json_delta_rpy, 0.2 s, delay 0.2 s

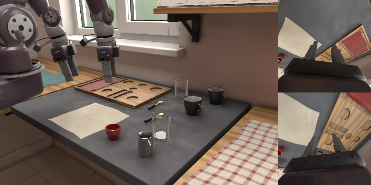R 399 -240 910, 8 0 -100, 94 34 8, 51. L 345 -100 914, 13 -15 -98, 94 34 7, 47. Base. Camera -333 -745 1161, 83 44 -34, 45 -89 -4

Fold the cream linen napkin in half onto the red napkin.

{"right": {"position": {"x": -37.5, "y": -15.5, "z": -5.6}, "rotation": {"roll": 0.3, "pitch": 1.0, "yaw": -8.0}}, "left": {"position": {"x": -14.7, "y": -13.6, "z": -5.6}, "rotation": {"roll": 0.4, "pitch": 1.2, "yaw": -8.0}, "grip": 0.52}}
